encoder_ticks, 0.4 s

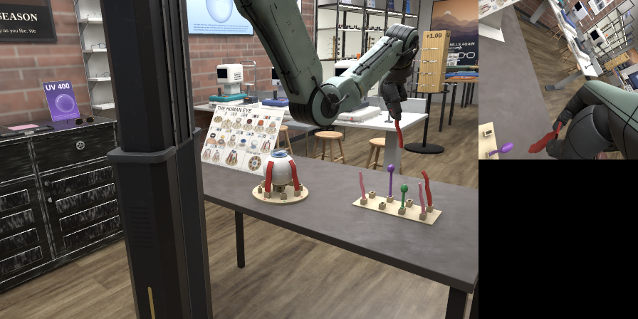R joints -44 24 97 20 -86 -51, 475 481 1106, 26 2 -97, -8 100 0, 7, tips 19 37 148, 21 73 150, 9 54 76, -14 52 68. Torso joints 833. Base. Camera 225 -720 1314, -21 93 -29, 98 21 -4
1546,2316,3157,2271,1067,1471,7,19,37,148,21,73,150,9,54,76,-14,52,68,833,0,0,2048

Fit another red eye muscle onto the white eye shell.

1486,2335,3192,2322,997,1362,0,21,51,144,23,59,146,8,54,76,-14,51,68,833,0,0,2048
